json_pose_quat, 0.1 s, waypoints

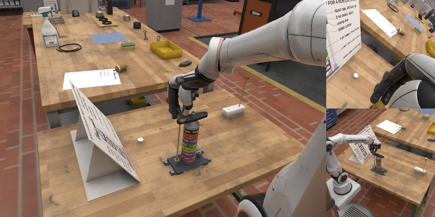R 515 -4 255, 0 1 -100, 99 15 0, 12, tips 22 50 176, 34 78 177, 9 89 178, -15 61 80, -31 60 72. Base. Camera -100 295 725, 78 -30 -55, -34 -94 3
{"arm": {"position": [0.515, -0.004, 0.255], "rotation": [0.005, -0.653, -0.757, -0.002], "gripper": 0.012, "thumb": [0.022, 0.050, 0.176], "index": [0.034, 0.078, 0.177], "middle": [0.009, 0.089, 0.178], "ring": [-0.015, 0.061, 0.080], "little": [-0.031, 0.060, 0.072]}, "base": [0.000, 0.000, 0.000]}

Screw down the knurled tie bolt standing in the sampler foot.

{"arm": {"position": [0.516, -0.005, 0.255], "rotation": [0.001, -0.686, -0.728, 0.003], "gripper": 0.000, "thumb": [0.024, 0.074, 0.168], "index": [0.032, 0.070, 0.174], "middle": [0.008, 0.077, 0.173], "ring": [-0.015, 0.062, 0.079], "little": [-0.030, 0.059, 0.072]}}
